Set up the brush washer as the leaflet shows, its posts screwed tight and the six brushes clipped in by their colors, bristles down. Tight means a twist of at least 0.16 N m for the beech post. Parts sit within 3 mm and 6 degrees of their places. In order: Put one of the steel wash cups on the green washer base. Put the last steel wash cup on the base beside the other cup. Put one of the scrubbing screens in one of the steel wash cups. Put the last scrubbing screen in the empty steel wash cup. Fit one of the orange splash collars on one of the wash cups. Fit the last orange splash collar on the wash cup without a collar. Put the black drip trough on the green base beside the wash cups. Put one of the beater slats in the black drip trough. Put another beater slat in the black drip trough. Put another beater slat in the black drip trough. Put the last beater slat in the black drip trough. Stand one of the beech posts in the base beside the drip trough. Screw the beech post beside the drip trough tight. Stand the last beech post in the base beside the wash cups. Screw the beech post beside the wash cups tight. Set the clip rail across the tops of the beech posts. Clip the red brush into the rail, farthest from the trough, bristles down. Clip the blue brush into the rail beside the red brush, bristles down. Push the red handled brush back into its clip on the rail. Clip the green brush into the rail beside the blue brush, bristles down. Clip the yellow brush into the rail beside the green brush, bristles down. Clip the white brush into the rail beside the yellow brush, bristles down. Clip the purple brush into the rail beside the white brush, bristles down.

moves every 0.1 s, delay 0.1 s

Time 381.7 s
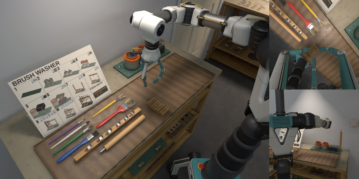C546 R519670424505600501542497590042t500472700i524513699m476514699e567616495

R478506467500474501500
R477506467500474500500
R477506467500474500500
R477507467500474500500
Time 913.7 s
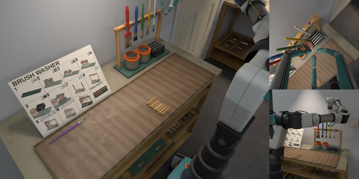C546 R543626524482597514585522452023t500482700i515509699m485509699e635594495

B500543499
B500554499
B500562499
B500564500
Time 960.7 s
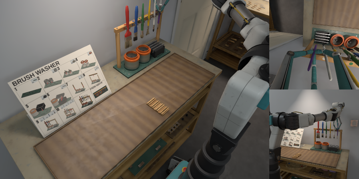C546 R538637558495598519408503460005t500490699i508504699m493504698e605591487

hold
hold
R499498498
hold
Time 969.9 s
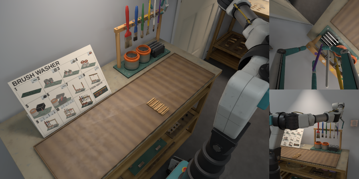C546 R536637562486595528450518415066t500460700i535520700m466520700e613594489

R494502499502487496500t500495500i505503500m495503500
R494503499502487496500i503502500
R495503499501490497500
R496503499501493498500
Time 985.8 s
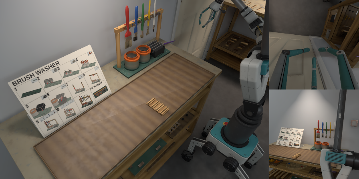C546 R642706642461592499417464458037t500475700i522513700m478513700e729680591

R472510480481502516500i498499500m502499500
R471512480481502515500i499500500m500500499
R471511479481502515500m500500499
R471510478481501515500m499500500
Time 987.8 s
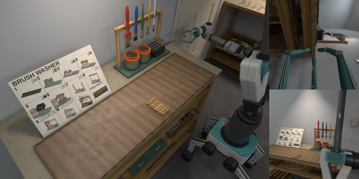C546 R596717606414500449477412540031t500478699i519511700m481511699e715728575

R483500485
R488498489497500503500
hold
hold
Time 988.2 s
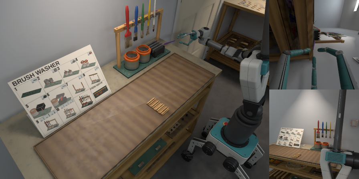C546 R591717602414490450482414547031t500478699i519511700m481511699e711734571

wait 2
R496499497
R491500495500499500500
R485500492500497500500
R481499489
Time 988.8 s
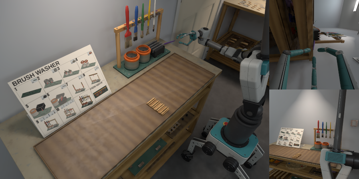C546 R590717601414490450482414548031t500478699i519511700m481511699e710734571

R478498486500497500500
R476498484500497500500
R477497483
R478496483t500503500i497499500m502499500
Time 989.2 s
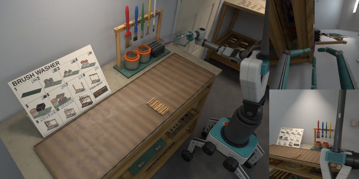C546 R583717597416489447481414547031t500478699i519511700m481511699e704734571

R481496484t500504499i495497499m505497499
R483495486t500513496i484491494m516491494
R486496488t500502499i497498499m503498499
R489497490t500497502i504502502m496502502
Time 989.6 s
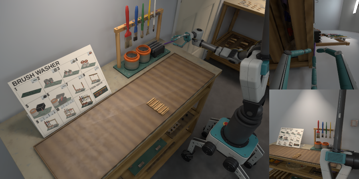C546 R577716592417489446480414547017t500484698i512507698m487507698e701735571

R492497493t500494503i509505504m491505504
R494497495m496502501
Ri501501500m499501500
R498498497
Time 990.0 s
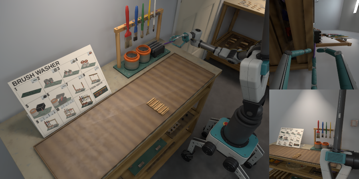C546 R574716590417489446480414547025t500481700i516509700m484509700e699735570

hold
hold
hold
hold
hold
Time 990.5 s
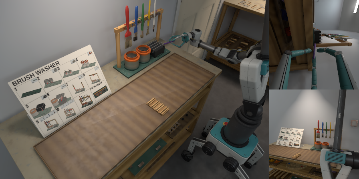C546 R573716590417489446480414547024t500481700i516509700m484510699e699735570

hold
R501499499
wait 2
R499498499t500502499i498499499m502499499
R498498498t500507498i493496498m507496498e494502499
R497498498t500504500i497498500m503498500
R498498497t500502499i497498499m503498499
Rt500499501i502501501m499501501
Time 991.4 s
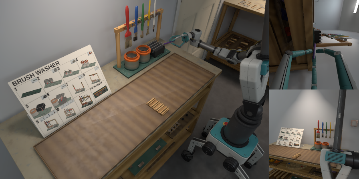C546 R573715590417489446480414547014t500487698i511507698m488507698e698736570

hold
Rt500499501
R500499499t500501501i499499501m501499501
Rt500505500i496498500m503498500
hold
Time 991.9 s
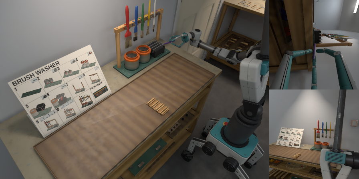C546 R573715589417489446480414547016t500485700i513507699m487508699e698736570

Rt500506500i495497500m504497500
Rt500505500i496498500m504498500
Rt500505500i496498500m504498500
Rt500502499i498499499m502499499
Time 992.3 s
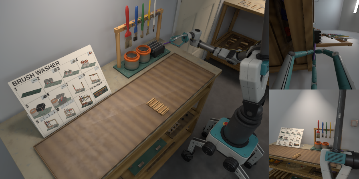C546 R573715590417489446480414547005t500492700i508505700m491505700e698736570

Rt500505498i493495497m507495497
Rt500507497i491494496m509494496
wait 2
Ri492496497
hold
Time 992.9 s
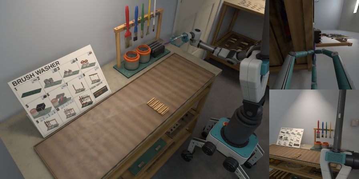C546 R573715590417489446480414547003t500493699i507504699m492505699e698736570

hold
R501498499
R503498500
R506498502
R508499503
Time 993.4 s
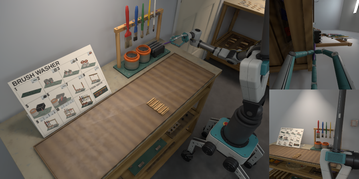C546 R573715590417489446480414547003t500493699i507504699m492505699e698736570

R509499505
R509499506
R509500506
R508500506
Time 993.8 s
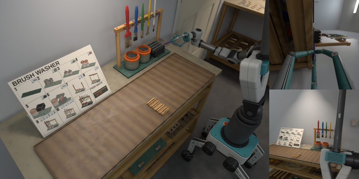C546 R576716592417489446480414547003t500493699i507504699m492505699e700735570

R507500505
R506499504
hold
R503499500
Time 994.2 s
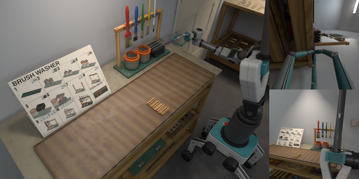C546 R578716594417489446480414547003t500493699i507504699m492505699e701735571

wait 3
Rt500504498i493497497m507496497
Rt500501499i498499499m502499499
Rt500499500i501500500m499500500
Rt500499500i501501500m499501500
hold
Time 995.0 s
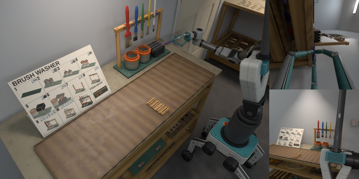C546 R578716594417489446480414547005t500492699i508504699m491505699e701735571

Rt500499500i501501500m499501500
Rt500495500i504502500m496502500
Rt500492500i506503500m494503500
Rm496502500
Rt500496500i503502500
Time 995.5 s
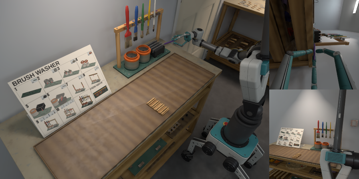C546 R578716594417489446480414547017t500485699i513507699m486508699e701735571

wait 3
R499498498
R498498497
R496498496500499499500
R495498495
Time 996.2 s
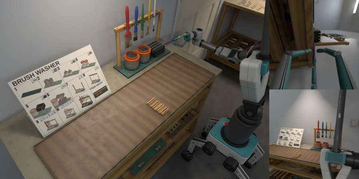C546 R578716594417489446480414547021t500483699i514509699m485509700e701735571

R494497494501499499500
R494497494501499499500
R493497493501499499500
R493498494501499499500
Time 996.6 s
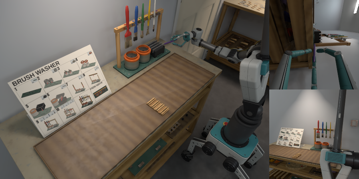C546 R576716592417491445479414546021t500483699i514509699m485509700e700734571

R492498494501499499500
R493497495
R494496494
R495497495
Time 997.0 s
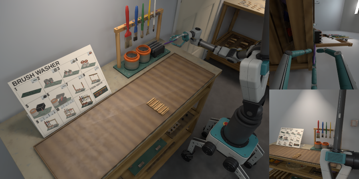C546 R574715591418492444478414545021t500483699i514509699m485509700e698734572

R495497495
R495498495
R496498495
R497498495
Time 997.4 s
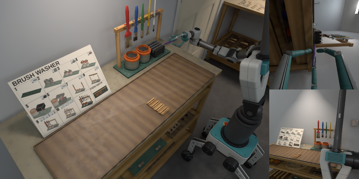C546 R572715590418492444477414545021t500483699i514509699m485509700e697734572

R498498496
R498498496
R498498496
R498499497
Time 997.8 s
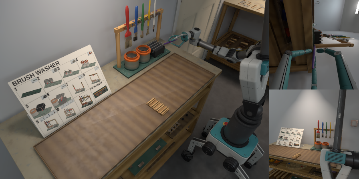C546 R572715589418492444477414545021t500483699i514509699m485509700e697734572

R498499497
hold
hold
hold
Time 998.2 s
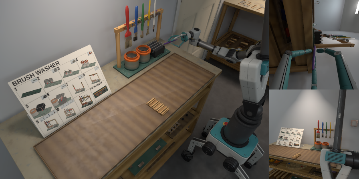C546 R571715588418492444477414545021t500483699i514509699m485509700e696734571

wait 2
Rt500503500i498499500m502499500
Rt500503499i495497498m505497498
Rt500507498i490494497m510494497
Rt500501500i499499500m501499500
Rt500503499i497498499m503498499
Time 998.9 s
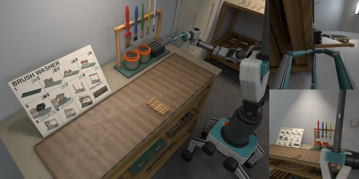C546 R571715588418492444477414545007t500488698i508505698m492505698e696734571

Rt500506498i493496497m508496497
Rt500508498i490495497m510495497
hold
Rt500505499
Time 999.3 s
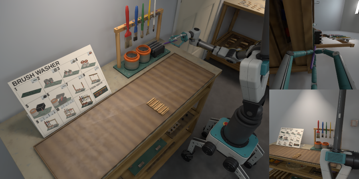C546 R571715588418492444477414545005t500491698i508504698m493504698e696734571

Rm508495497
hold
hold
R502499500
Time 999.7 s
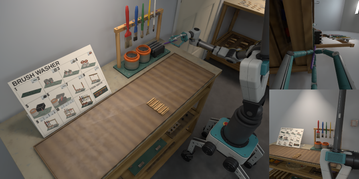C546 R571715588418492444477414545005t500491698i507504698m492504698e696734571

R505498502
R509497506
R513495509
R516493511
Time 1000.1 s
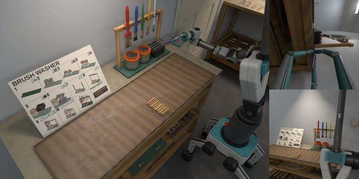C546 R573715589418492444477414545005t500491698i507504698m492504698e697734572

R520491513
R523489514501499499500
R526487515e509490508
R526486515503499497500
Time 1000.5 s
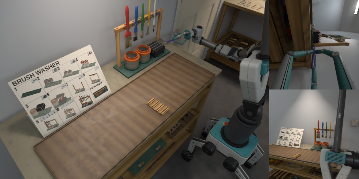C546 R579712594418492443477414545005t500491698i507504698m492504698e701732573

R526486515504499496500
R526485515506499495500
R527484515507499494500
R527482514510498492500
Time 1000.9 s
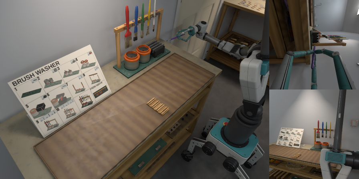C546 R587709599418498442473413541005t500491698i507504698m492504698e705727577

R526482511512498489500
R521482507514497487500
R517485503515497486500
R512486500515497486500
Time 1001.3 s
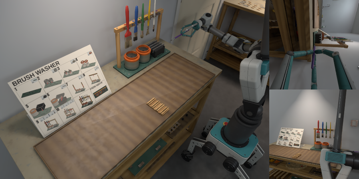C546 R595704603420515442462412529005t500491698i507504698m492504698e711718583

R510489499515497486500
R508490499516497485500
R506491498516497485500
R505491498516497485500
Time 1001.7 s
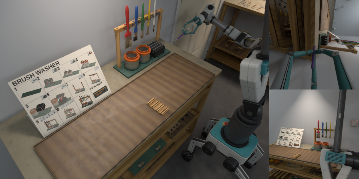C546 R599703604426537443448416513005t500491698i507504698m492504698e713707588

R504491498516497485500
R503492498516498485500
R503493497516498486500
R503494496516498486500
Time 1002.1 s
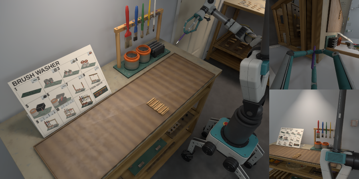C546 R601702604436558450435424497005t500491698i507504698m492504698e711698592

R502494496516497486500
R502494496516497485500
R501494495516497485500
R501494495516497485500
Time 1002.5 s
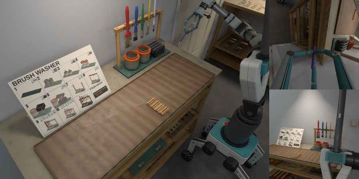C546 R602701604447575460424437482005t500491698i507504698m492504698e707690594

R501494495516497486500
R500495495515498486500e486474504
R500496495514498487500e489472504
R500497496512498488500e493471503
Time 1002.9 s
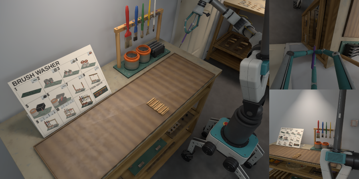C546 R603701604461588472416454470005t500491698i507504698m492504698e702682596

R501498496511498490500e494473502
R501498496509498492500
R501498496507499494500e498484500
hold
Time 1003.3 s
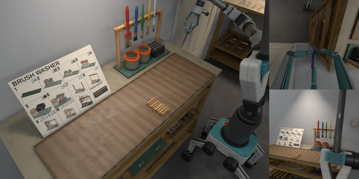C546 R604701603472594482413467464005t500491698i507504698m492504698e700673596

hold
hold
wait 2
R500497498
R500494498e500497498
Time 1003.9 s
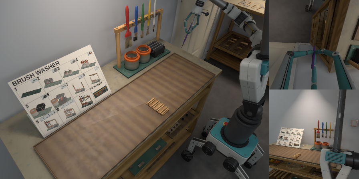C546 R604701603474595485412470463005t500491698i507504698m492504698e700670596

R501487497e500491496
R501480497501500501500i492497496m509496496e500484494
R501473497e500477492
R500469498e499473491
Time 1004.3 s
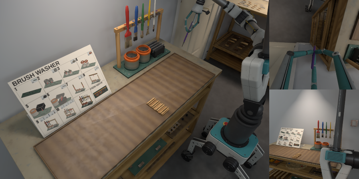C546 R604697603473595485412469463004t500491698i507504698m493504698e700667596

R500466498e497470490
R500465498e497468490
R501469498501500500500e498470490
R500471498e499470490
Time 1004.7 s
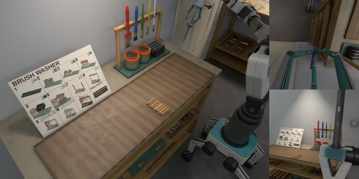C546 R604686603473595485412469463004t500491698i507504697m493504698e699658593

R500473499e499471490
R500471499e498470490
R500471499e499470490
R500471498e498470490
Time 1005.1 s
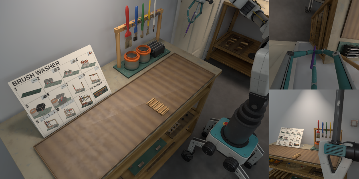C546 R605678603473595485412469463004t500491698i507504697m493504698e699648589

R500470499e498468490
R500470499e498467490
R500469499e498466490
R499469498e498466491
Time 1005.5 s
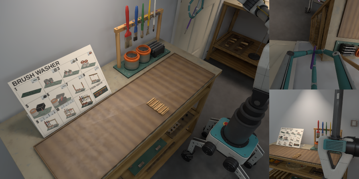C546 R605668603473595485412469463004t500491698i507504697m493504698e699637586

R500471498e498469492
R500474498e498471492
R500472499500500500500e497470492
R499471499e497468492
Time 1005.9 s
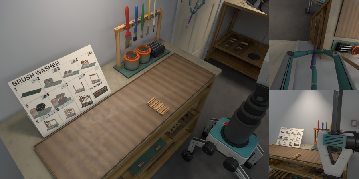C546 R605660603473595485412470463004t500491698i507504697m493504698e698627583

R500469499e496467492
R500471499e497468493
R500470499e497468493
R499469498e496467494
